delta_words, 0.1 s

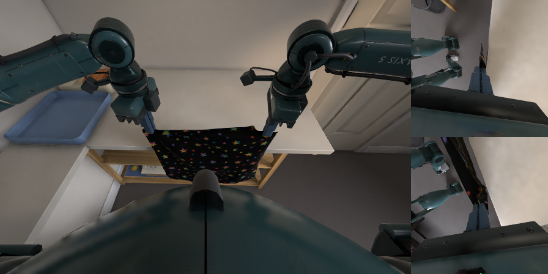R 168 315 272, 0 100 0, 20 0 98, 2. L -151 314 282, 0 100 0, 20 0 98, 2. Base. Head 0 52. Camera 1251, 0 78 62, 100 0 0

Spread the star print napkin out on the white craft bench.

R right 0 tipaway 0 open 1 L right 0 tipaway 0 open 2 B500500500 E501499
